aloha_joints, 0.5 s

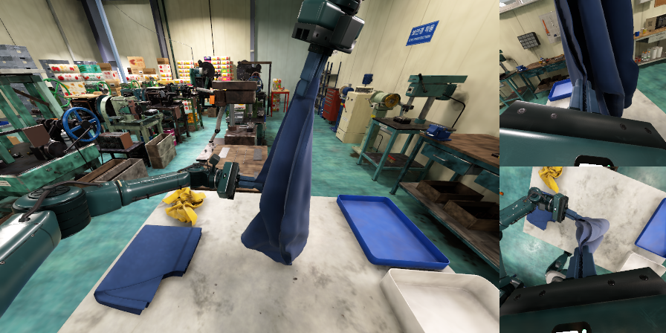R joints 145 11 -125 56 -30 93 1, 500 -72 622, 12 22 -97, 58 -80 -11, 3. L joints 79 34 -94 71 0 56 -131, 545 16 349, -5 -100 -5, -88 7 -46, 3. Torso joints 503. Base. Head 5 30. Camera 120 8 656, 86 8 -50, 9 -100 0
[1.383, 0.597, -1.648, 1.241, 0.006, 0.969, -2.292, 0.03, 2.527, 0.191, -2.184, 0.969, -0.516, 1.628, 0.022, 0.03, 0.503, 0.000, 0.000, 0.000, 0.088, 0.523]

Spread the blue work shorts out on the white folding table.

[1.468, 0.627, -1.711, 1.277, -0.011, 0.942, -2.263, 0.00, 2.559, 0.230, -2.183, 1.047, -0.529, 1.589, 0.019, 0.00, 0.504, 0.000, 0.000, 0.000, 0.089, 0.522]
